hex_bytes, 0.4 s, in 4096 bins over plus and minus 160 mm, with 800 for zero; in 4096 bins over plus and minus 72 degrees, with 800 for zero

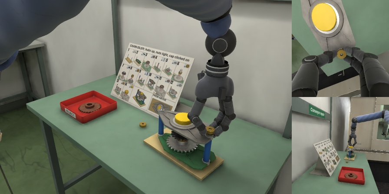R 192 406 618, 0 100 0, 97 0 25, 17, tips 0 -20 176, 15 20 177, -15 20 177. Base. Camera 562, 0 44 90, 100 0 0

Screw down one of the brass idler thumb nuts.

8127FB8038037FB975FBB800800800800800800800800800800800800
